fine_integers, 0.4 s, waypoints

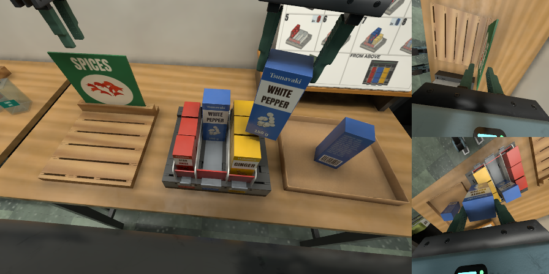R 423 -89 1135, 0 0 -100, 30 95 0, 59. L 574 332 1087, 0 0 -100, 100 0 0, 28. Base. Camera 196 6 1274, 58 5 -81, 8 -100 0
42321,-8933,113535,-4739,-31012,-26,5890,57373,33234,108738,22228,22176,25,2788,0,0,0

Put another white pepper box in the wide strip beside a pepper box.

42137,375,112888,-86,-31395,-54,5307,57364,33279,108727,22222,22174,20,2788,3,-19,-3
